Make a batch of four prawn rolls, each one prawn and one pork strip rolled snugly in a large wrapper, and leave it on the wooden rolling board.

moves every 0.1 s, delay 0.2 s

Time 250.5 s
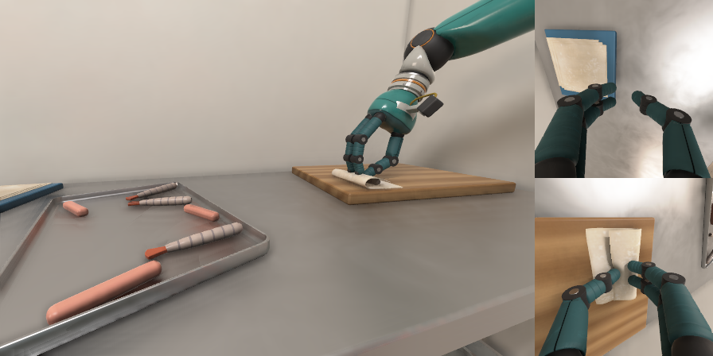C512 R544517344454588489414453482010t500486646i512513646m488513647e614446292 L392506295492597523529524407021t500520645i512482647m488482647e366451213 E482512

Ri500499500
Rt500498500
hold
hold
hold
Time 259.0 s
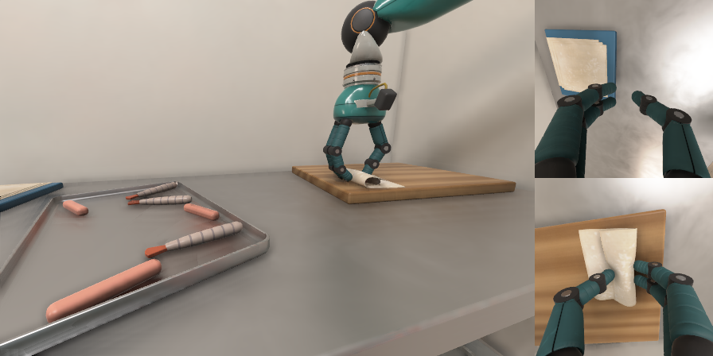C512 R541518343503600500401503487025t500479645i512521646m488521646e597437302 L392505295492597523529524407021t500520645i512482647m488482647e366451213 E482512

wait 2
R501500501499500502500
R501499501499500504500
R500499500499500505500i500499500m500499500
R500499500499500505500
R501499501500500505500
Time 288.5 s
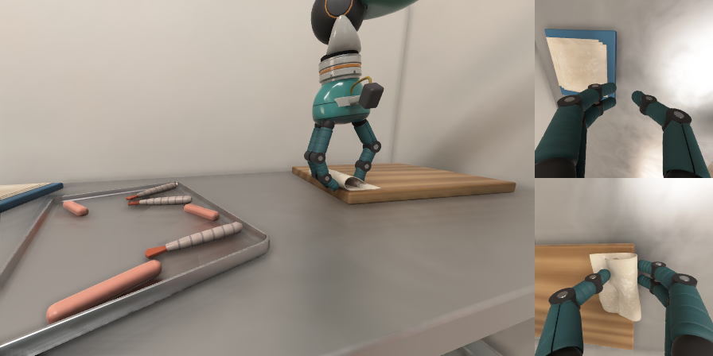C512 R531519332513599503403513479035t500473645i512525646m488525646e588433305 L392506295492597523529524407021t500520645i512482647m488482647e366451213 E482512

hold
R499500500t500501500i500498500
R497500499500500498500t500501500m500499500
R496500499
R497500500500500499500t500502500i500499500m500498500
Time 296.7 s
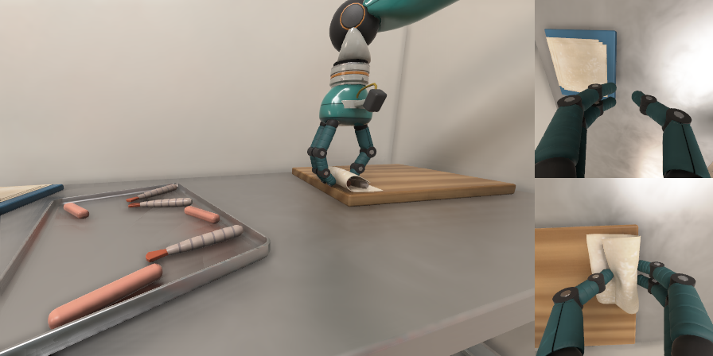C512 R533519339498600499402498478030t500476645i512524647m488523647e595437303 L392506295492597523529524407021t500520645i512482647m488482647e366451213 E482512

R505503501
hold
hold
Rt500497501
hold
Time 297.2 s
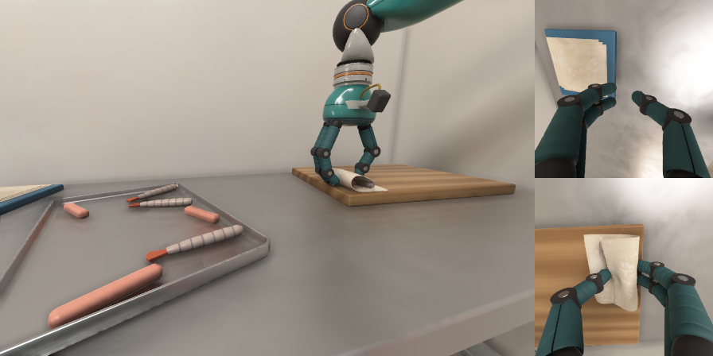C512 R534519339499600500402499479034t500474645i512524647m488525647e595437303 L392506295492597523529524407021t500520645i512482647m488482647e366451213 E482512

Rm500498499
R504503501
R505503502t500497501
R506503502t500497501
R507503502m500500501
R507503501t500496502
R507502502
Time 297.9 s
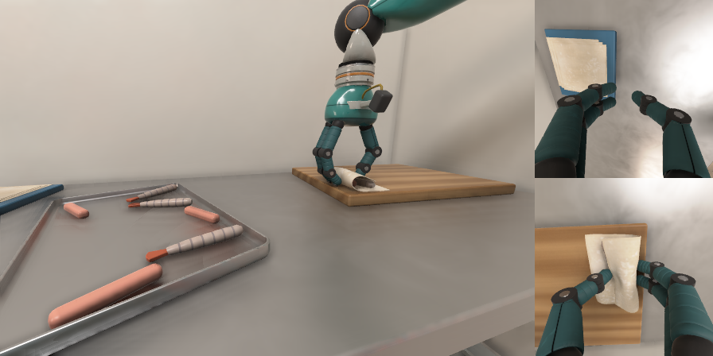C512 R535519340499600500402499479031t500476645i512524647m488523646e596437303 L392506295492597523529524407021t500520645i512482647m488482647e366451213 E482512

R508503502
R508503501
R507503501t500494501m500500499
R507503501
R507503501
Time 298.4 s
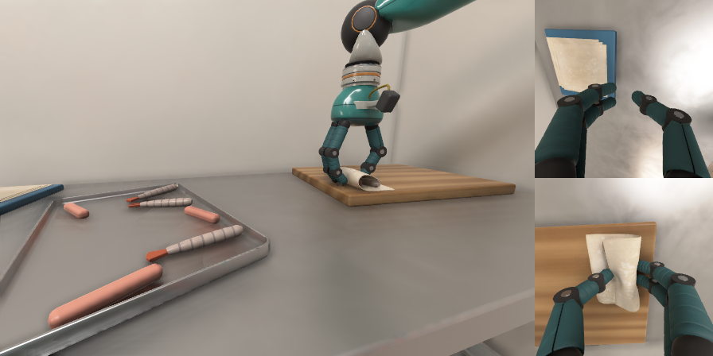C512 R538519341499600500402499479030t500476646i512524647m488524647e598438301 L392506295492597523529524407021t500520645i512482647m488482647e366451213 E482512

R507502502t500494501
R507502502
R507503501
hold
R503503500
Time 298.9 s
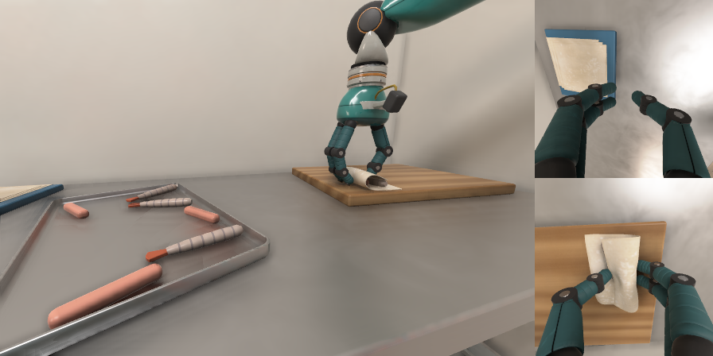C512 R541519341499600500402499479032t500474646i512524647m488524646e600439300 L392506295492597523529524407021t500520645i512482647m488482647e366451213 E482512

hold
hold
hold
hold
hold
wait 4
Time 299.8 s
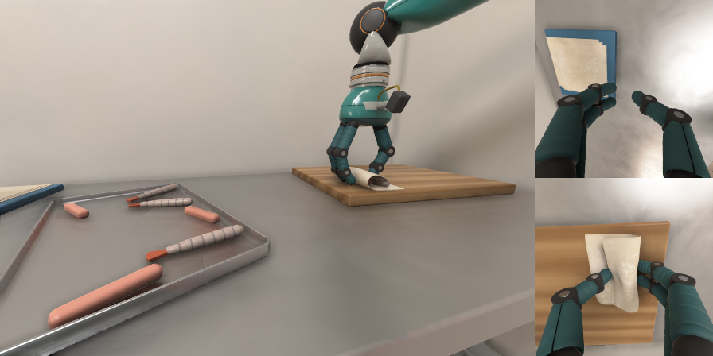C512 R542519341499600500402499479032t500475645i512524647m488524646e600439300 L392506295492597523529524407021t500520645i512482647m488482647e366451213 E482512

hold
Ri500499500
hold
hold
hold
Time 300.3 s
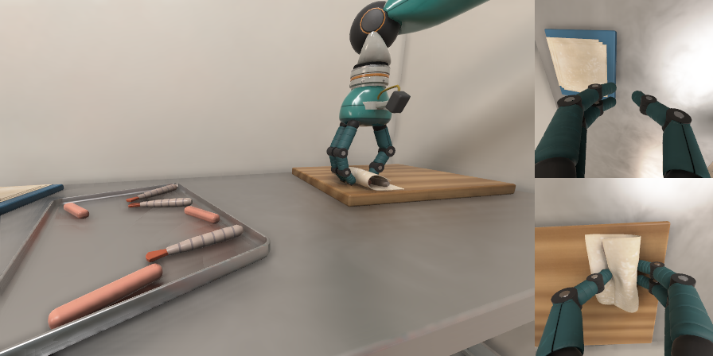C512 R542519341499600500402499479032t500475645i512524647m488524646e600439300 L392506295492597523529524407021t500520645i512482647m488482647e366451213 E482512

hold
hold
hold
hold
R500501500t500489501i500505499m500505500
R498498500t500487501i500508499m500507500
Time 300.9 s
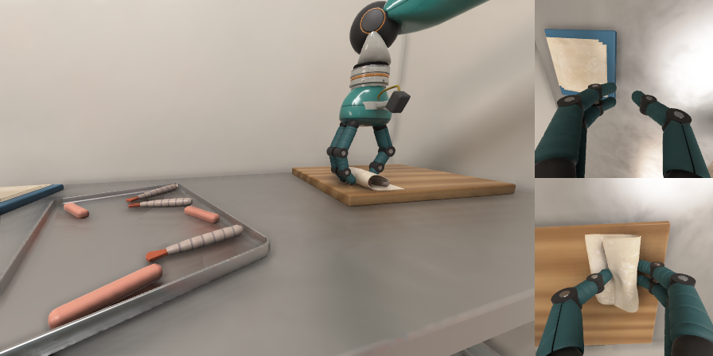C512 R542519341499600500402499479032t500475645i512524647m488524646e600439300 L392506295492597523529524407021t500520645i512482647m488482647e366451213 E482512

R498495500t500487501i500508500e497495499
R499492500t500494500i500504500
R498490500t500503499
R496490499500500502500t500506499
R493492499
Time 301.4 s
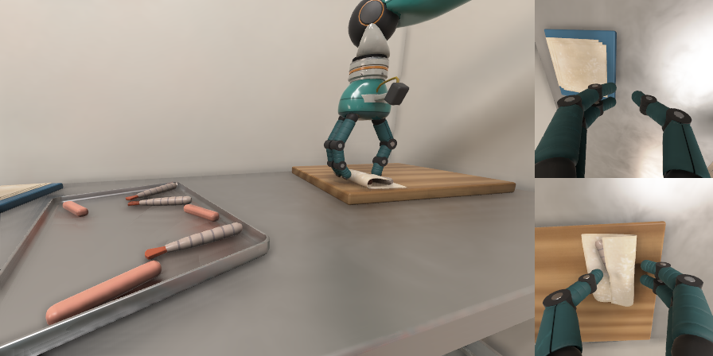C512 R541515341499600499402499479052t500462646i512531646m488531646e600436300 L392506295492597523529524407021t500520645i512482647m488482647e366451213 E482512

R491494499499500502500
R490498499
R491502498
R494504498
R496505499
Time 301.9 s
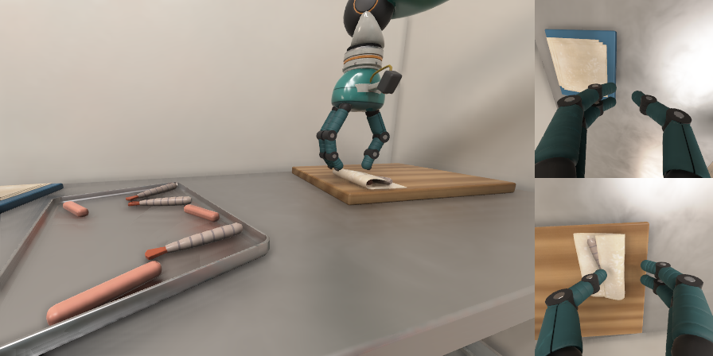C512 R537513341497600499402496479046t500467645i512531646m488531646e598436300 L392506295492597523529524407021t500520645i512482647m488482647e366451213 E482512

hold
hold
hold
hold
hold
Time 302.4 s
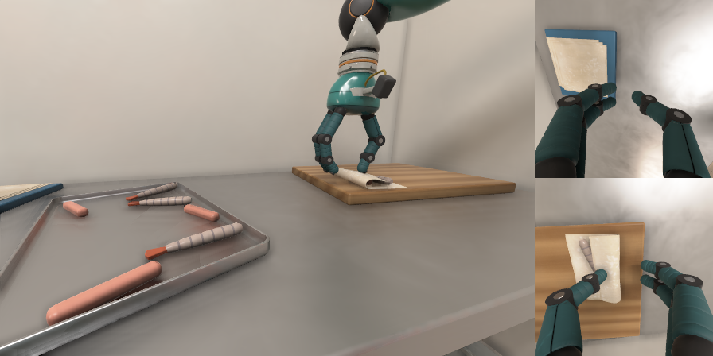C512 R535515340497600499402496479046t500467645i512531646m488531646e597436301 L392506295492597523529524407021t500520645i512482647m488482647e366451213 E482512

hold
R498501499
R497501499
R496501499
R495501500
R495500499
R496500499
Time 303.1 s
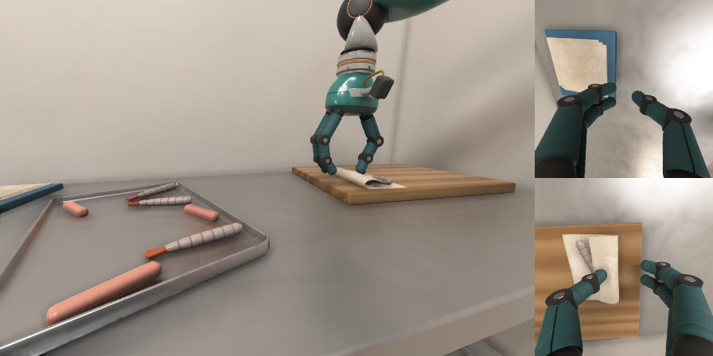C512 R534515340497600499402496479046t500467645i512531646m488531646e596436302 L392506295492597523529524407021t500520645i512482647m488482647e366451213 E482512

R496500499
R496501499
R495501499
R495500499
R496500499
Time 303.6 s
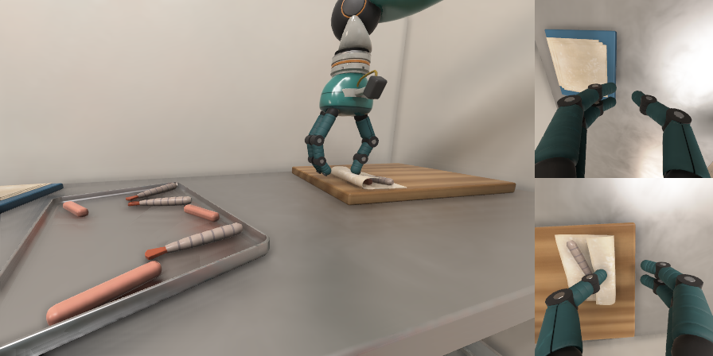C512 R531515339497600499402496479046t500467645i512531646m488531646e594436303 L392506295492597523529524407021t500520645i512482647m488482647e366451213 E482512

R496500499
R496500499
R496500500
R495500500
R495500499
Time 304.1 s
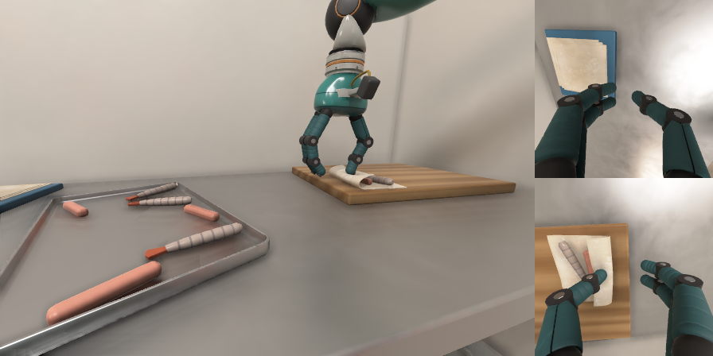C512 R529515339497600499402496479046t500467645i512531646m488531646e593435304 L392506295492597523529524407021t500520645i512482647m488482647e366451213 E482512

R495499499
R495499499
R495499499e496496500
R496500499
R498500499
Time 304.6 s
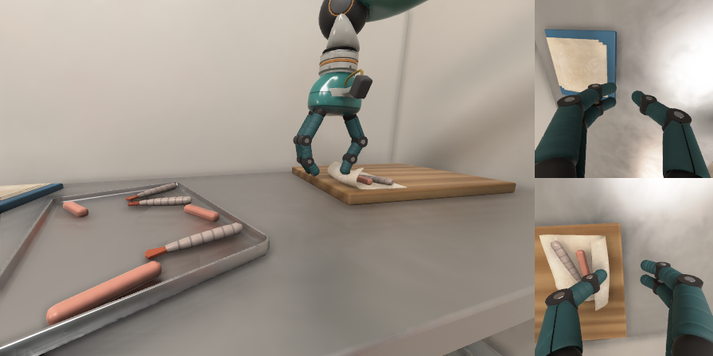C512 R526515338497600499402496479046t500467645i512531646m488531646e590435305 L392506295492597523529524407021t500520645i512482647m488482647e366451213 E482512

hold
hold
hold
R496499499
R493497498
R493494498
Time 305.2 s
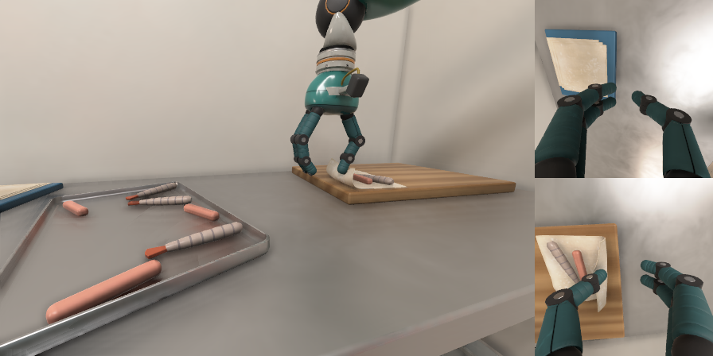C512 R525514338496600499402496479046t500467645i512531646m488531646e589434305 L392505295492597523529524407021t500520645i512482647m488482647e366451213 E482512

R496491499
R500490499
R503491499500500499500
R504491500
R505492501500500499500
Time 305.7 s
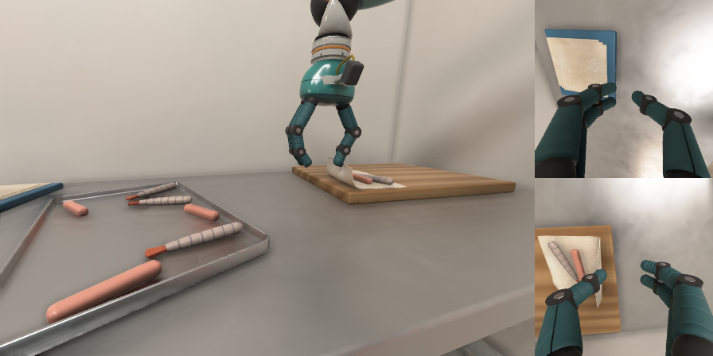C512 R523510337497600499402497479046t500467645i512531646m488531646e589433305 L392506295492597523529524407021t500520645i512482647m488482647e366451213 E482512

R509494501
R512496501501500499500
R513498501
R514499501500500499500e508498495
R513499501
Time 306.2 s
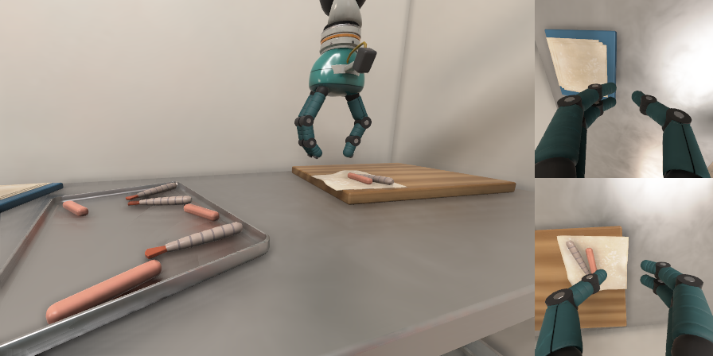C512 R529507338498600500402498479046t500467645i512531646m488531646e593432302 L392505295492597523529524407021t500520645i512482647m488482647e366451213 E482512

R511499502500500499500
R511502502
R510502502
R511503501
R511504500
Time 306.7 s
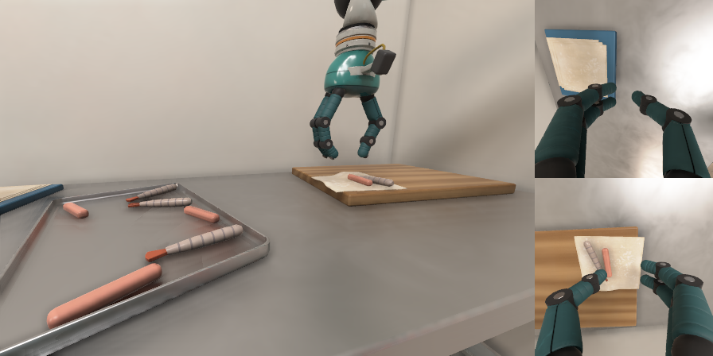C512 R534508338500600499402500479046t500467645i512531646m488531646e596433300 L392506295492597523529524407021t500520645i512482647m488482647e366451213 E482512

R511504501
R511503502
R511503502
R510503501
R506502501
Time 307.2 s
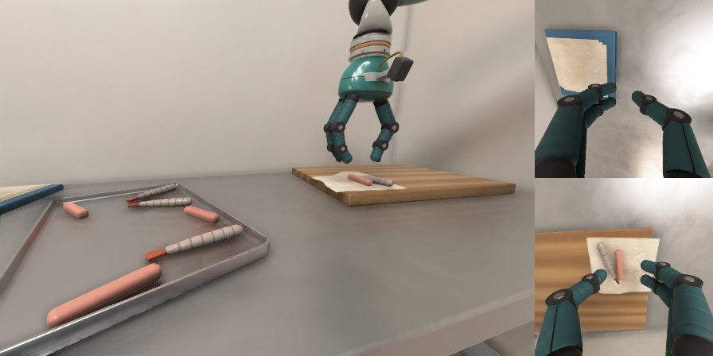C512 R541510339500600499402500479046t500467645i512531646m488531646e601436298 L392506295492597523529524407021t500520645i512482647m488482647e366451213 E482512

hold
hold
hold
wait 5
R502504501500501500500t500502500m500499500
R505509503500503500500t500508498i500495499m500495499
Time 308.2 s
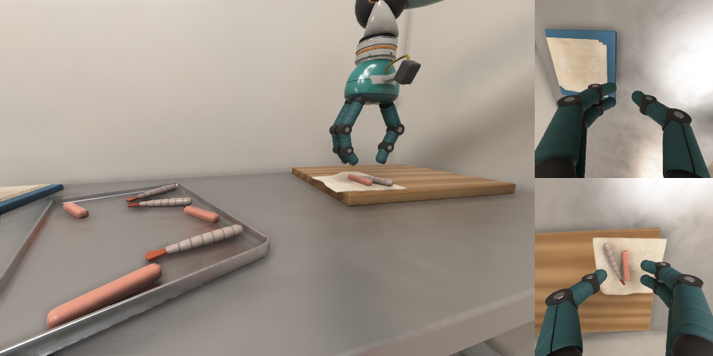C512 R543510339500600499402500479046t500467645i512531646m488531646e602436297 L392506295492597523529524407021t500520645i512482647m488482647e366451213 E482512

R505511503500503500500t500503499i500499500m500498500
R503511502500503499500t500509498i500493499m500493499
R501511500t500498501i500500501m500501501
R500511500500501499500t500497501
R500508500
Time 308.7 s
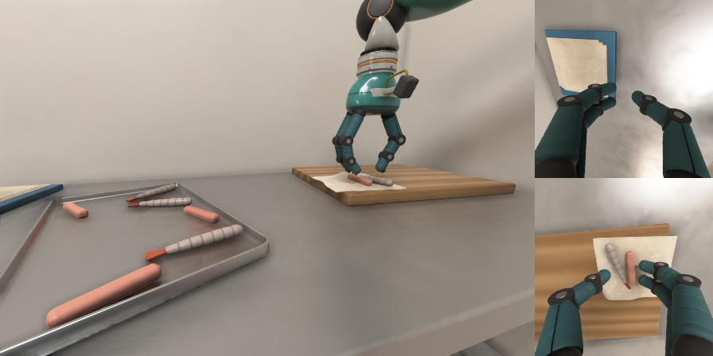C512 R544516340501600499401501484034t500475644i512527646m488526646e602438298 L392506295492597523529524407021t500520645i512482647m488482647e366451213 E482512

R501506500e498498500
R501504500
R500502500
hold
hold
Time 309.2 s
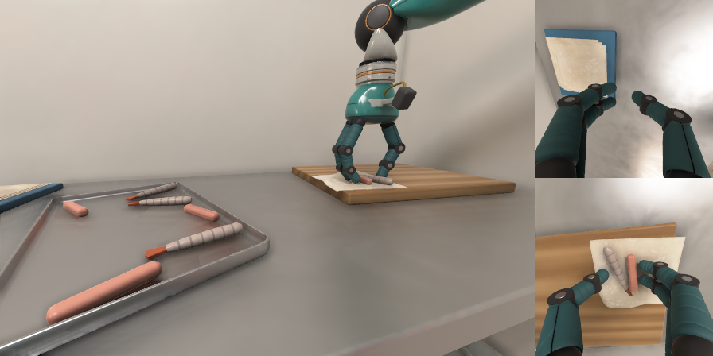C512 R545518341501600499401501484041t500470645i512528647m488529646e601437299 L392506295492597523529524407021t500520645i512482647m488482647e366451213 E482512

Rt500504500i500496500m500496500
Rt500510500i500495500m500490500
Ri500495500
Rt500504500i500495500m500495500
Rt500503500i500495500m500496500
Rt500499500i500498500m500499500
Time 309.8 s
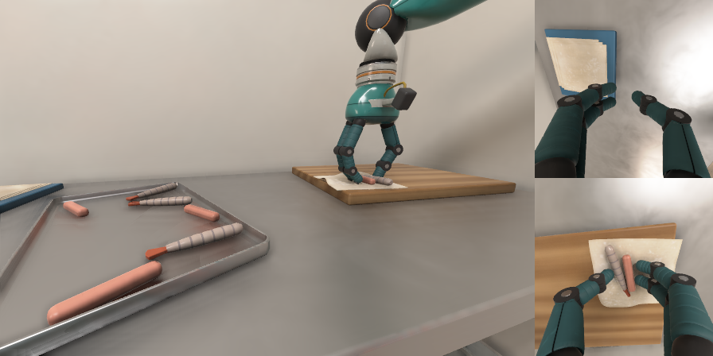C512 R545518341501600499401501484026t500479645i512523647m488521647e602437299 L392506295492597523529524407021t500520645i512482647m488482647e366451213 E482512

Rt500503499m500498499
Rt500501500i500498500m500498500
Rt500502500
hold
Rt500502500m500498500
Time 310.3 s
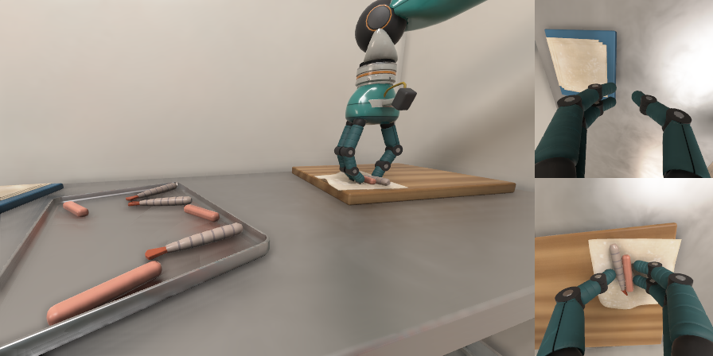C512 R545519341501600499401501484023t500480645i512520647m488520646e601437299 L392506295492597523529524407021t500520645i512482647m488482647e366451213 E482512

Ri500498500
Ri500498499
R500501500t500499500i500499500
hold
hold
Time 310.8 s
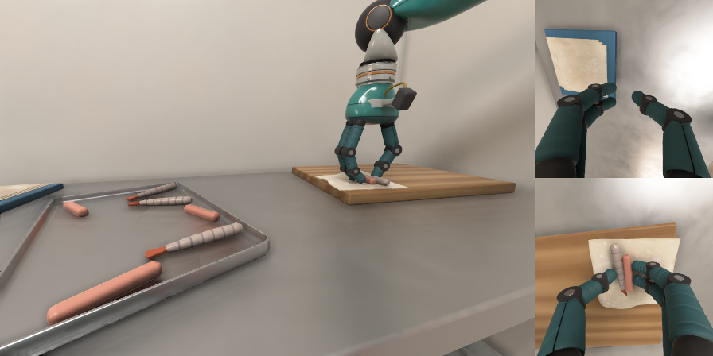C512 R545519341501600499401501484020t500481645i512518646m488519646e601437299 L392506295492597523529524407021t500520645i512482647m488482647e366451213 E482512

R500501500
hold
hold
R499501500
hold
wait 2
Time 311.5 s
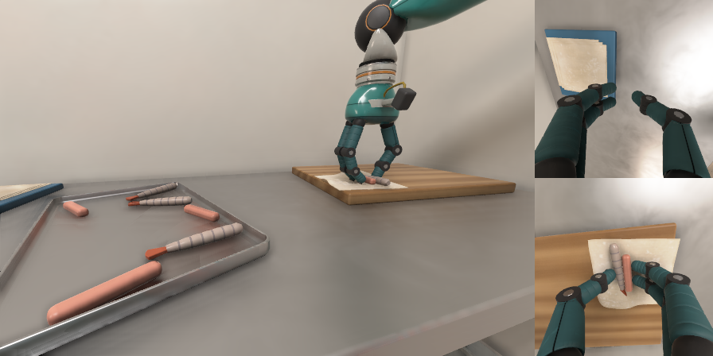C512 R544519341501600499401501484021t500480645i512518646m488519646e601437299 L392506295492597523529524407021t500520645i512482647m488482647e366451213 E482512

Ri500501500
Rm500499501
Rt500501501
R500500499
hold
R499501499t500501500
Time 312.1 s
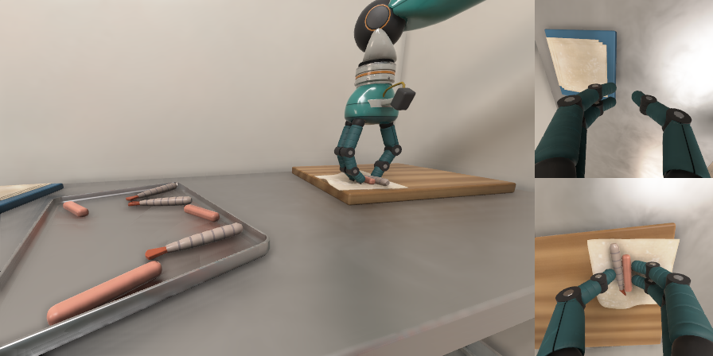C512 R544518340501600499401501484021t500480645i512519646m488518647e601437299 L392506295492597523529524407021t500520645i512482647m488482647e366451213 E482512

hold
R498501500t500501499
Rm500501500
R499501500
Rm500502500
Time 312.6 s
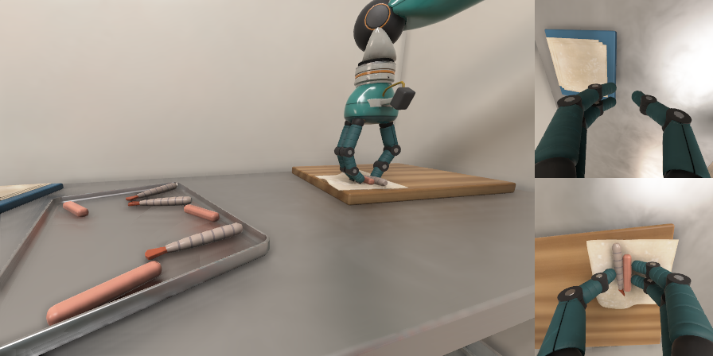C512 R544518340501600499401501484020t500480646i512519646m488517647e601437299 L392506295492597523529524407021t500520645i512482647m488482647e366451213 E482512

R499501500m500502500
Rm500503500
hold
hold
hold
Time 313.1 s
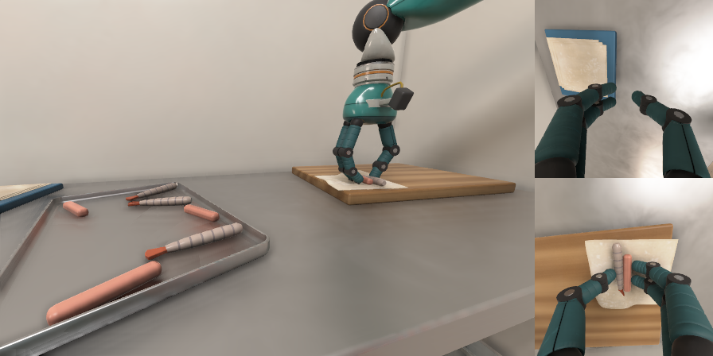C512 R543519340501600499401501484020t500481645i512519646m488518646e601437299 L392506295492597523529524407021t500520645i512482647m488482647e366451213 E482512

hold
R499500500
R498499501i500500501
R496499501m500501501
R495500500i500499500m500499500
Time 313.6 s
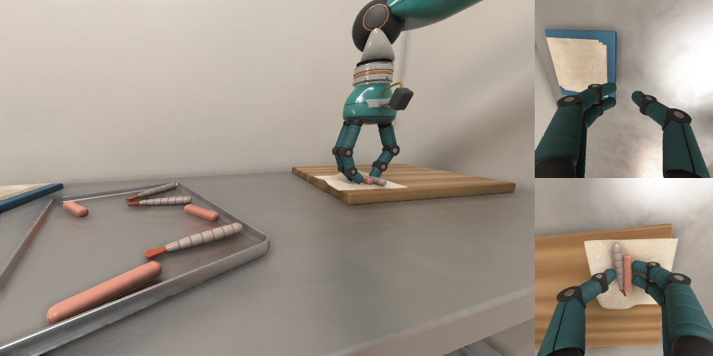C512 R543518340501600499401501484021t500481645i512519646m488519646e600437300 L392506295492597523529524407021t500520645i512482647m488482647e366451213 E482512

R494501500t500499500
R495500501
R495500501
R495500501
R495500501t500501500
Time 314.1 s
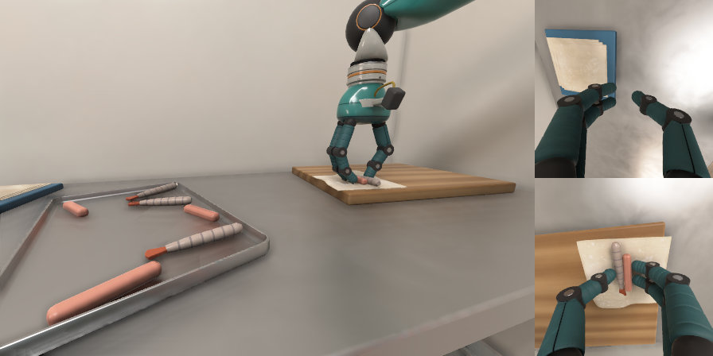C512 R541518341501600499401501484021t500480645i512518647m488519647e599437301 L392506295492597523529524407021t500520645i512482647m488482647e366451213 E482512

R495500500
R494500501
R494500501
hold
hold
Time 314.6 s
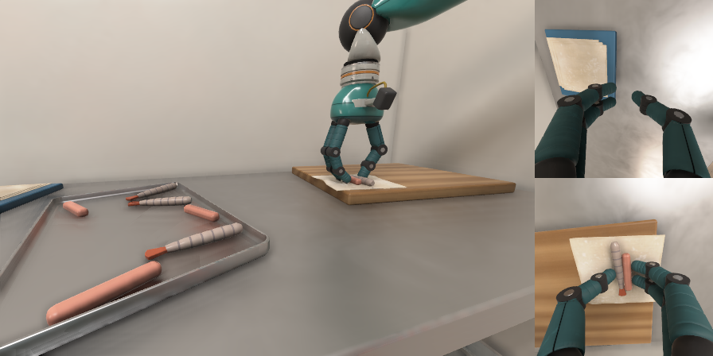C512 R538518341501600499401501484021t500480646i512518647m488519646e596437302 L392506295492597523529524407021t500520645i512482647m488482647e366451213 E482512

hold
hold
hold
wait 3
R499500501501502500500
R498500501500504500500
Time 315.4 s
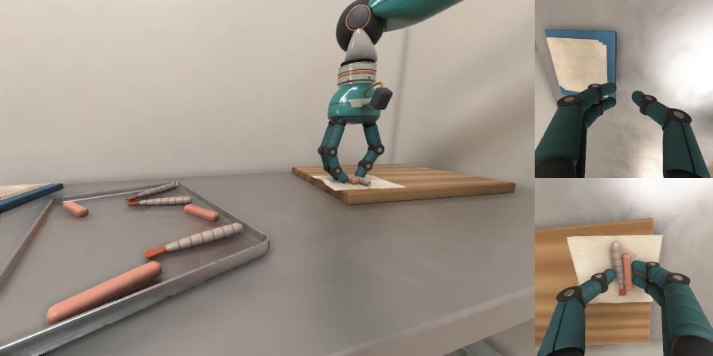C512 R537518341501600499401501484021t500480646i512518647m488519646e596436302 L392506295492597523529524407021t500520645i512482647m488482647e366451213 E482512

R498500500500505500500
R498500501500505500500
R499502501
R499503500
hold
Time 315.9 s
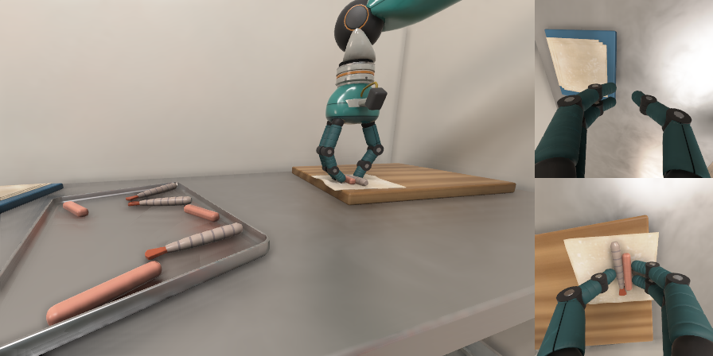C512 R536518342501600500400501491021t500480646i512518647m488519646e595436303 L392506295492597523529524407021t500520645i512482647m488482647e366451213 E482512

Ri500501500
R500502499500498500500
R499502499500496500500
R498501499500495500500
R497501499500495500500i500501501m500501501
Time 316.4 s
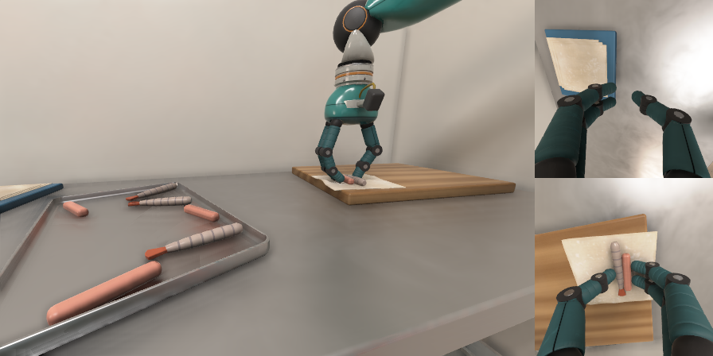C512 R536519341501600500401501490021t500480646i512518646m488518646e595437303 L392506295492597523529524407021t500520645i512482647m488482647e366451213 E482512

hold
R499501500500499500500
R500500500
R500499500i500502501
hold
